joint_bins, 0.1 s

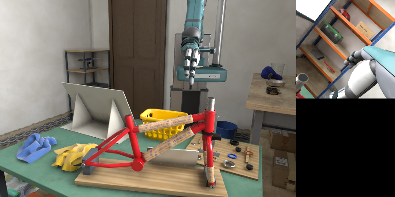R joints 10 36 90 -11 1, 785 -115 1129, 46 -7 -88, 87 -17 47, 76, tips 15 2 124, 21 92 125, 4 93 125. Torso joints 702. Base. Camera 1470 -212 1234, -97 -6 -26, -6 100 2

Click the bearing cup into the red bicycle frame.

122 130 117 147 126 202 128 128 128 128 128 128 128 127 128 128 128 128 128
